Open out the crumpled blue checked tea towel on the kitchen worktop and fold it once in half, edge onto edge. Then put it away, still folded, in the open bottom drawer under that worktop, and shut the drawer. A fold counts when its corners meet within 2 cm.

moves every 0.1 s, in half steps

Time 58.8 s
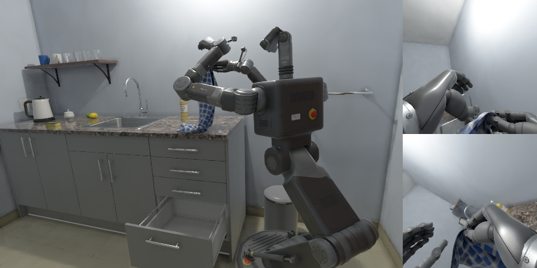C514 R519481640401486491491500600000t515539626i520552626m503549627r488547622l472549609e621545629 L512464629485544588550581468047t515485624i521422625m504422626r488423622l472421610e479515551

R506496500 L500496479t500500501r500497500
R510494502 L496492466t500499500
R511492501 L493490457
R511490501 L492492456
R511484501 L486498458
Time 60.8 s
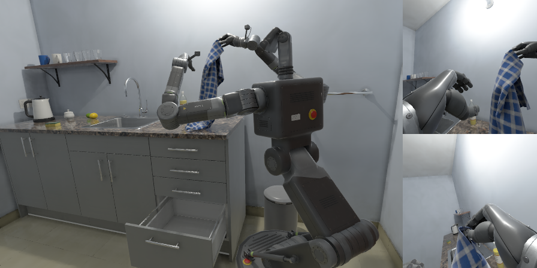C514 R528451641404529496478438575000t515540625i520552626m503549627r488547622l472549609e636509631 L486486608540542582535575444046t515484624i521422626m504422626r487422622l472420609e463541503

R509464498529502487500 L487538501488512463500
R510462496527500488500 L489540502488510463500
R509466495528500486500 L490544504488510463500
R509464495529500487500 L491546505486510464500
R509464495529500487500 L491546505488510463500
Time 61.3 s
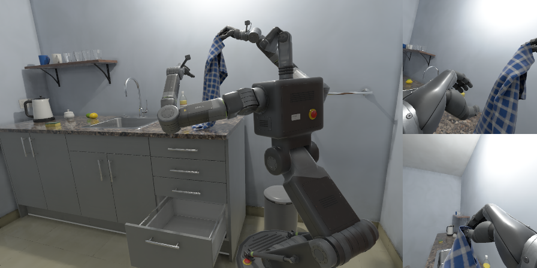C514 R530443640408539505471425559000t515540625i520552626m503549627r488547622l472549609e637500628 L483497609559535573550555433046t515484624i521422626m504422626r487422622l472420609e464544497

R507464496527500488500 L494546505488510463500
R507464496528500486500 L497550508488510463500
R506464495528500486500 L497550508486510464500
R507464493529500487500e495462480 L495552510487510465500
R509464495529500487500 L497552508488510463500
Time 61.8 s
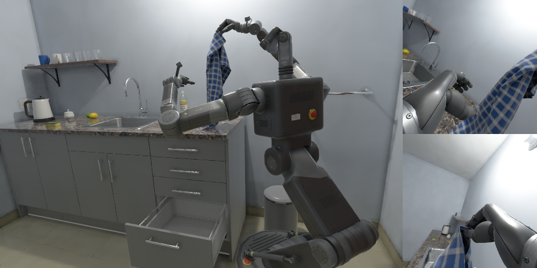C514 R530436640413548515461417540000t515540625i520552626m503549627r488547622l472549609e635492624 L482509611573521565558530424046t515484624i521422626m504422626r487422622l472420609e465549495

R509464495529500487500 L498552510488510463500
R507466496526500487500 L497548508489510464500
R506466495527502488500 L497550508487510465500
R507470496525502488500 L498546507490510468500e507522502
R506474495520500492500 L500536506491508476500e506516500
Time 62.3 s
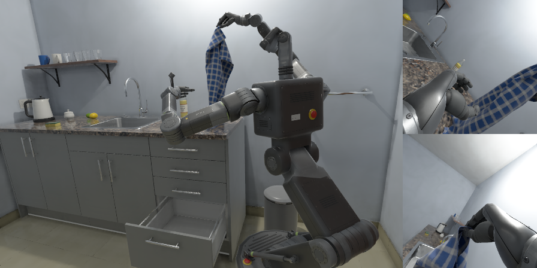C514 R531428640419552526452415522000t515540625i520552626m503549627r488547622l472549609e632485619 L481521613582504557557505418046t515484624i521422626m504422626r487422622l472420609e467556496

R507482496513500494500 L503524503494506481500e504514502
R506490497507500496500 L504512502e503510503
Le501504501
hold
hold
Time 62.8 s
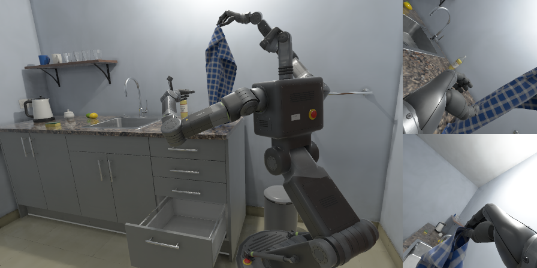C514 R532427639420553529450415518000t515540625i520552626m503549627r488547622l472549609e631483618 L481523613583500555555500417046t515484624i521422626m504422626r487422622l472420609e468557496

hold
hold
hold
R506498500
hold
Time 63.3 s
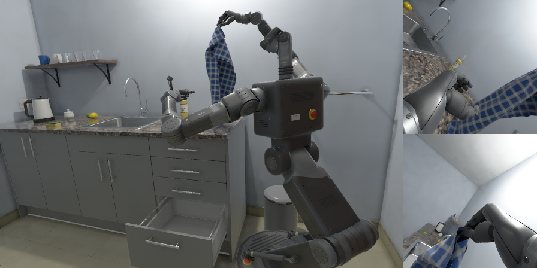C514 R532427640420553529450415518000t515540625i520552626m503549627r488547622l472549609e631483618 L481523613583500555555500417046t515484624i521422626m504422626r487422622l472420609e468557496

hold
hold
hold
hold
hold
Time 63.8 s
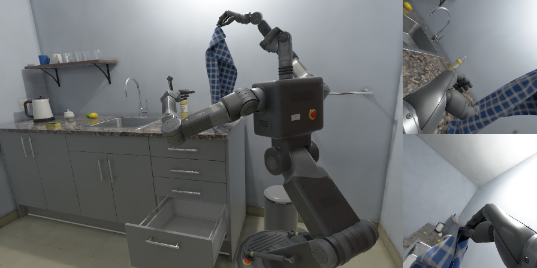C514 R532427640420553529450415518000t515540625i520552626m503549627r488547622l472549609e632483618 L481523613583500555555500417046t515484624i521422626m504422626r487422622l472420609e468557496

hold
hold
hold
hold
hold
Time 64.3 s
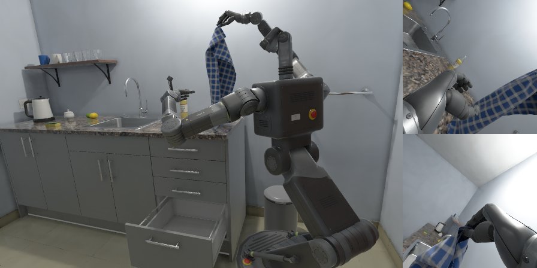C514 R532427640420553529450415518000t515540625i520552626m503549627r488547622l472549609e632483618 L481523613583500555555500417046t515484624i521422626m504422626r487422622l472420609e468557496

hold
hold
hold
hold
hold
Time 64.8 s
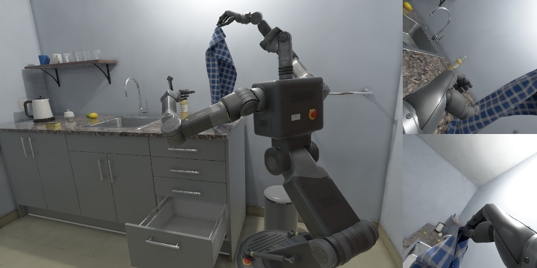C514 R532427640420553529450415518000t515540625i520552626m503549627r488547622l472549609e631483618 L481523613583500555555500417046t515484624i521422626m504422626r487422622l472420609e468557496

hold
hold
hold
hold
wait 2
L516488494499504490500
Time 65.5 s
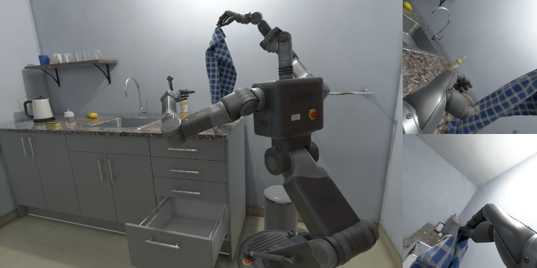C514 R532427640420553529450415518000t515540625i520552626m503549627r488547622l472549609e631483618 L481523613583500555555500417046t515484624i521422626m504422626r487422622l472420609e468557496

L529480487497508479500
L543472482494512470500
L549470480493516466500
L552468480495516464500
L552468480495516462500
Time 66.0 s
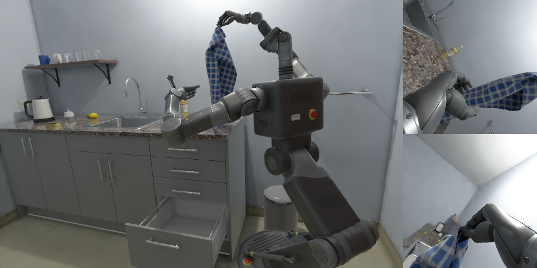C514 R532427640420553529450415518000t515540625i520552626m503549627r488547622l472549609e632483618 L491516608586479546543483412046t515484624i521422626m504422626r487422622l472420609e468557494

L552468480495516462500
L553468484493518463500
L553468490495516464500
L556464493496516463500
L561462498496516463500
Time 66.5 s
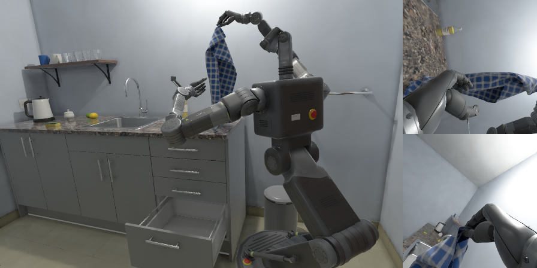C514 R532427640420553529450415518000t515540625i520552626m503549627r488547622l472549609e631483618 L503507605581454536523468408046t515484624i521422626m504422626r487422622l472420609e468557495

L568456506496516466500
L571452516494516467500
L570452523494514467500
L572452529494514467500
L571454530496514469500
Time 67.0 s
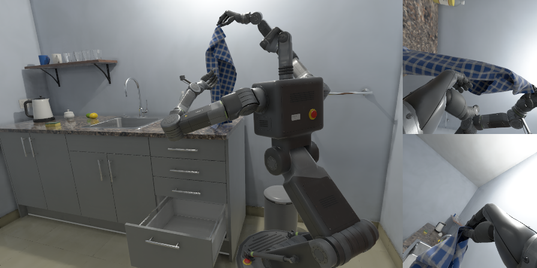C514 R532427640420553529450415518000t515540625i520552626m503549627r488547622l472549609e631483618 L520496610569434529501460408046t515484624i521422626m504422626r487422622l472420609e466554505

L562460533496512471500
L549468533495510474500
L538474533496506484500
L528478534
L520482536
